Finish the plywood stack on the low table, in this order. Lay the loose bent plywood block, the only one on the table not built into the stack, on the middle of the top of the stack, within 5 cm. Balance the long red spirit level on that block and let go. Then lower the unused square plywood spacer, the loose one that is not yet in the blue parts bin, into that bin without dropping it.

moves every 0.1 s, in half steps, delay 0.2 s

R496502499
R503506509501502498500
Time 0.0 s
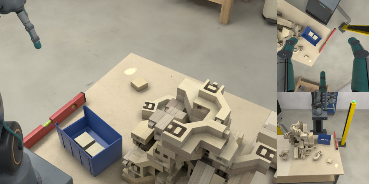C543 R414649469500600500418500557142t500418647i571541647m429541647e411568390

R518512524501504496500
R537518545502506492500
R557526561502508488500
R573532575502512486500
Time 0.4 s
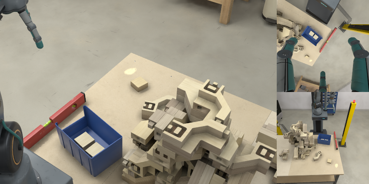C543 R416650471501600501419500558142t500418647i571541647m429541647e411569391

R584538587505514485500t500501500i499500500m501500500
R591542591505514485500
R596544590505514483500
R601548587505514483500t500505500i496498500m504498500
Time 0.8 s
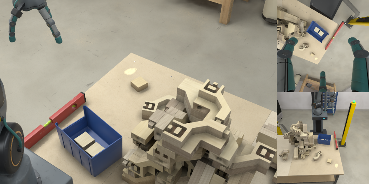C543 R429655484508600501423505564142t500419647i570541647m430541647e413571402

R603550586507514483500t500506500i495497500m505497500
R603552586507514483500t500511500i490494500m510494500
R603550586508514481500t500510500i491494500m509494500
R602550584508514481500t500508500i491494500m509494500
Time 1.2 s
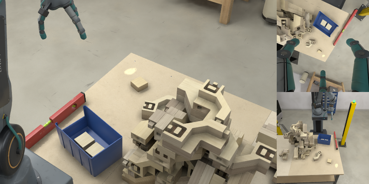C543 R446662498517599503429510569136t500424647i565538647m435538647e417576417

R605550582508514481500t500506499i491495499m509495499
R606552578507512483500t500505500i491495500m509495500
R608554577507512483500t500506500i490495500m510495500
R609558573510514482500t500507500i490494500m510494500
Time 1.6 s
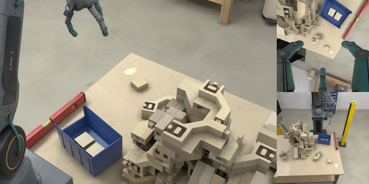C543 R464670512526596504436514575110t500435647i554531647m446531647e423584432

R610562571510514482500t500508500i490494500m510494500
R609564567510514482500t500508500i490494500m510494500
R610566565510514482500t500508500i490494500m510494500
R609568561510514480500t500508500i490494500m510494500
